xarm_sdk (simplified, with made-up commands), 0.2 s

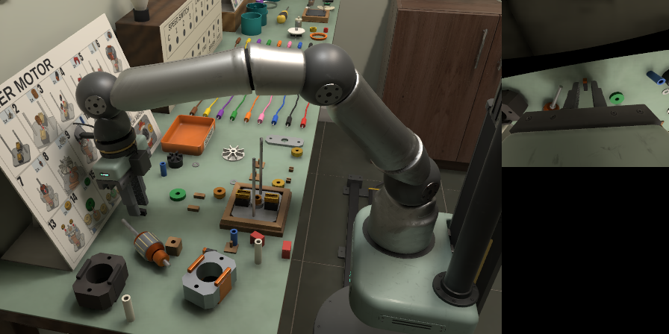R 558 249 23, -14 1 -99, -8 -100 0, 22. Camera 210 873 597, 17 -80 -58, -98 -20 0
arm.set_servo_cartesian([557.6, 248.5, 23.4, -179.9, 8.2, -4.7])
arm.set_gripper_position(172)

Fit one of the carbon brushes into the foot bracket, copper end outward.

arm.set_servo_cartesian([557.6, 248.5, 18.4, -179.9, 8.1, -4.7])
